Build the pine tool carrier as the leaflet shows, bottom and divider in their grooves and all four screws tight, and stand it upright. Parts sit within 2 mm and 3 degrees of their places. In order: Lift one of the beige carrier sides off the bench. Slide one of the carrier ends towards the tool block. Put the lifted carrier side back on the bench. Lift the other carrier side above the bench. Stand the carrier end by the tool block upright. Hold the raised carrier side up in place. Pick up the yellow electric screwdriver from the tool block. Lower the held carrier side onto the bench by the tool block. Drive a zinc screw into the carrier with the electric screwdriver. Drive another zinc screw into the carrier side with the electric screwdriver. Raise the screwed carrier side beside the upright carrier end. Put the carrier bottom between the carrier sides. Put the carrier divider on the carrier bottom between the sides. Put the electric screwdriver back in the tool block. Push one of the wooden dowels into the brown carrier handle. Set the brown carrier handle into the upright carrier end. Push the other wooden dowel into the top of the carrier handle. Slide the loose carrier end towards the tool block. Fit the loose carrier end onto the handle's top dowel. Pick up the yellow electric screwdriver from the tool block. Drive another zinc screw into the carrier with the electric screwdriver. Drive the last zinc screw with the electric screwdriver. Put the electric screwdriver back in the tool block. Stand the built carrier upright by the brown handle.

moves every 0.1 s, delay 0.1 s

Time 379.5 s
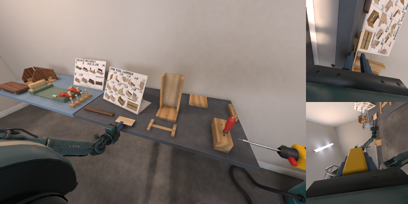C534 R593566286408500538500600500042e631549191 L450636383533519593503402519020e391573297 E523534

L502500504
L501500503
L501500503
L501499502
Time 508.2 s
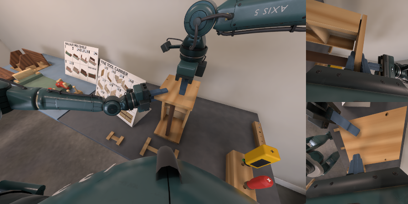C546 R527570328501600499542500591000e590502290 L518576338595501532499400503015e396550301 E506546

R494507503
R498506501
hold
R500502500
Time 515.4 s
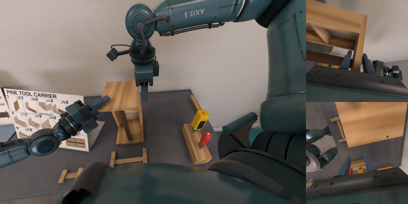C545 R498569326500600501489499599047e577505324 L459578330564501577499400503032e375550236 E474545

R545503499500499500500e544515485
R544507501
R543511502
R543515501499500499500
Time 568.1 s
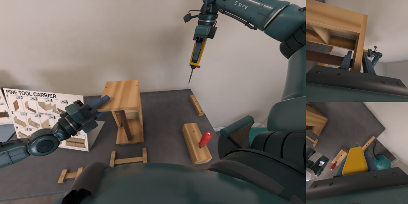C545 R551554380501600499547500588042e594520321 L459577330564501577498400503032e375550236 E474545

R472475483500490500500
R470475483500490500500
R471476484500490500500
R471476485500490500500e485480500
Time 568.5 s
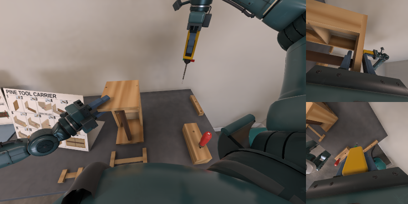C545 R538544372502600500533500594042e589515323 L459577330564501577498400503032e375550236 E474545

R471476487499490500500e483476498
R471475485500490500500e482475497
R471476484500490500500e482474494
R472477485500490501500e481475494
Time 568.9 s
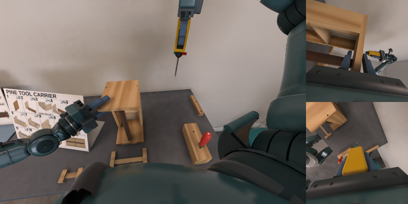C545 R525534366502600500519500598042e581504321 L459578330564501577498400503032e375550236 E474545

R472479485500491501500
R470483486500492500500
R469487486500492500500
R468491487500492500500
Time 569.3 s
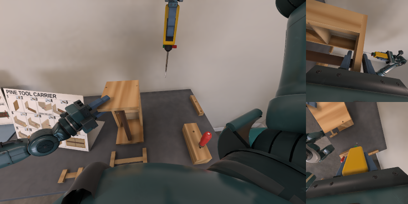C545 R513527360501600500506500600042e572498321 L459578330564501577498400503032e375550236 E474545

R467494488500493500500e476491500
R467496490500494500500
R467497491500494500500
R469499491500495500500
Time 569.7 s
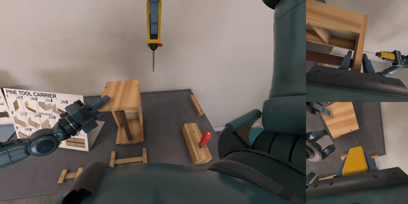C545 R498525355502600500496500600042e561494322 L459577330564501577498400503032e375550236 E474545

R474500492500495501500
R479502493500496501500
R481504495500497500500
R484506496
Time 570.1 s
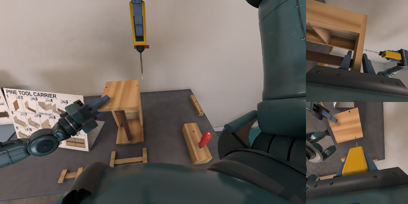C545 R488526352501600500490500599042e554494322 L459577330564501577499400503032e375550236 E474545

R488507497 L500500500500500500468
R493507498
R495505499
R496503500
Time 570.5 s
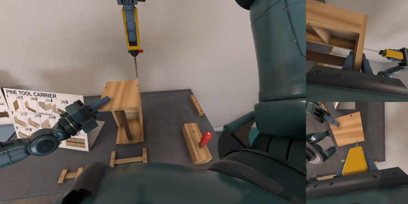C545 R484530351502600500490500599042e551495323 L459577330564501577498400503015e375550236 E474545

R497501500
hold
hold
R500501500
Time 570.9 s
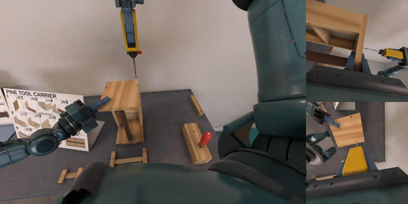C545 R484530351502600500490500599042e551495323 L459577330564501577498400503015e375550236 E474545

R500502500
R500503501
R500502501
R500501500
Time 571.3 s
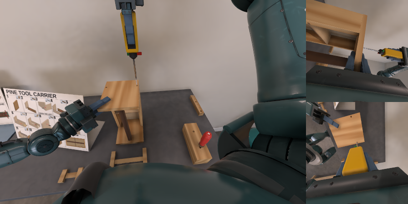C545 R483531352502600500490500599042e551496324 L459577330564501577498400503015e375550236 E474545

hold
hold
hold
hold
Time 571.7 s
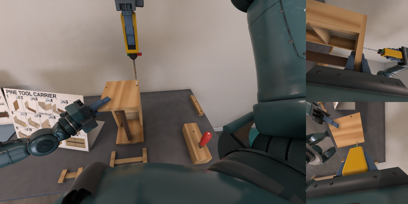C545 R483532352502600500490500599042e551496324 L459577330564501577498400503015e375550236 E474545

hold
hold
hold
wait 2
R500498500
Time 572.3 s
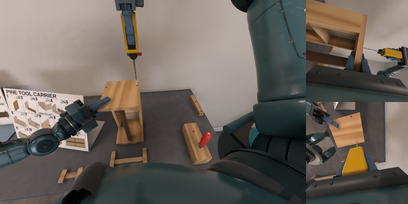C545 R483532352502600500490500599042e551496324 L459577330564501577498400503015e375550236 E474545

hold
hold
hold
hold
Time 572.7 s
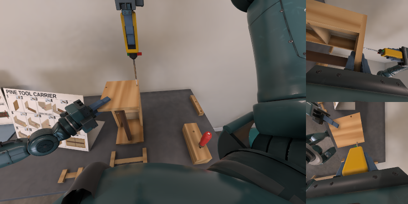C545 R483531352501600500490500599042e551496323 L459577330564501577498400503015e375550236 E474545

hold
hold
hold
hold
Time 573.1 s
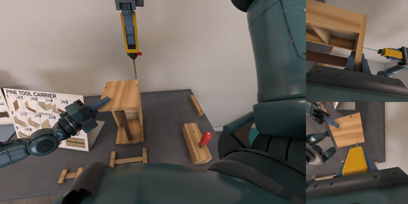C545 R483531352502600500490500599042e551496323 L459577330564501577498400503015e375550236 E474545

hold
hold
hold
hold
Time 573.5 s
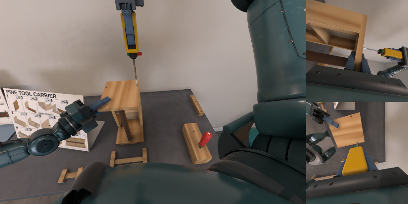C545 R483531352502600500490500599042e551496323 L459577330564501577498400503015e375550236 E474545

R500500500
R500501500
R500501500
R500501500
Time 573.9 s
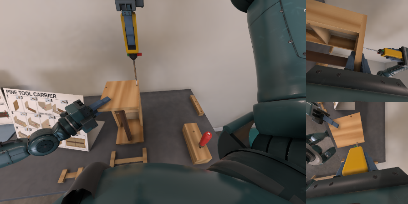C545 R483532352502600500490500599042e551496324 L459577330564501577498400503015e375550236 E474545

R500501500
R500501500
R500501500
hold
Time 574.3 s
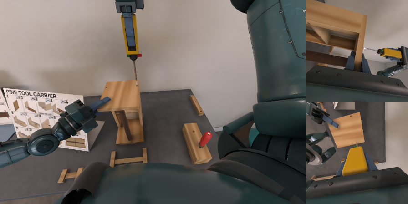C545 R483533352502600500490500599042e551496324 L459577330564501577498400503015e375550236 E474545

R500501500
hold
R500501500
R499501499
